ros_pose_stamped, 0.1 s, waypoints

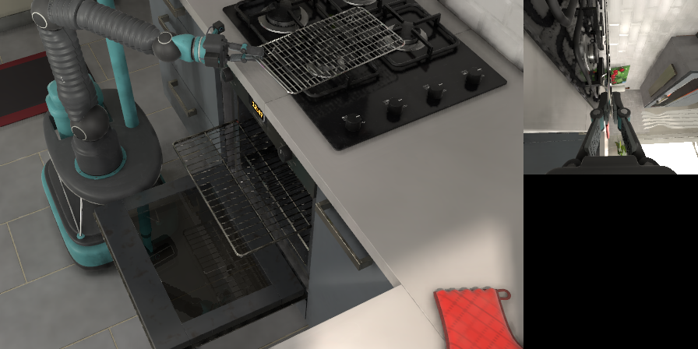R 495 390 975, 60 80 2, -1 -2 100, 5. Camera 1669 -195 2032, -58 29 -76, 46 89 -1
pose: {position: {x: 0.4947, y: 0.3904, z: 0.9752}, orientation: {x: 0.222, y: 0.662, z: 0.679, w: 0.226}}
gripper: {position: 0.0045}

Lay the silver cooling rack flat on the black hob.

pose: {position: {x: 0.4948, y: 0.3906, z: 0.9730}, orientation: {x: 0.225, y: 0.657, z: 0.684, w: 0.223}}
gripper: {position: 0.0004}
